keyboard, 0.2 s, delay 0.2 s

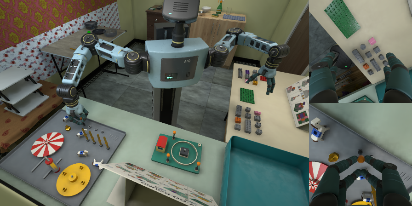R -424 724 613, -1 100 0, 99 1 14, 12, tips 18 -13 131, 19 15 131, -19 7 130, -19 -5 131. L 639 597 785, -1 100 -1, 54 0 -84, 112, tips 19 66 131, 19 -66 131, -19 -66 131, -19 66 131. Base. Camera 1575, 0 69 73, 100 -1 0

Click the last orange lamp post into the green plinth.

R> a1 r12 x12
